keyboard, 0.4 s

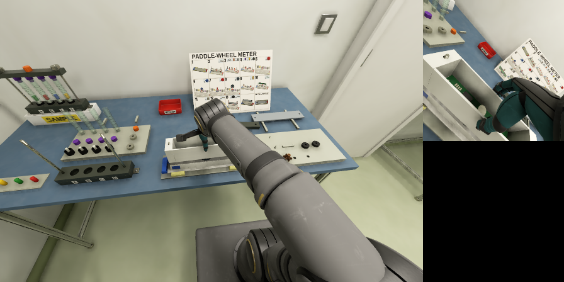R -23 402 372, 1 100 -1, -13 1 99, 53, tips 13 7 104, 20 72 106, 5 72 105. Base. Head -7 47. Camera 530, 0 73 68, 100 0 0

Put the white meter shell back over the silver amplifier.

> f12 x15
